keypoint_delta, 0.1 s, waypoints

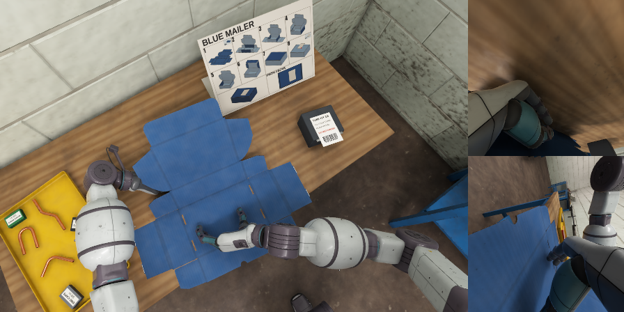R -45 959 104, -37 70 61, -88 -4 -48, 119, tips 20 -12 151, 29 129 153, 6 130 155. L -179 916 256, 97 0 23, -6 -97 24, 4, tips 21 -46 153, 30 -70 154, 6 -70 155. Base. Camera 978, 0 94 33, 100 0 0

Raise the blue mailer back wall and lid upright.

R501505503493503496503502497t506504501i503501500m500500500 L522496493502496493502505492t500500500i500500500m500500500 B500500500
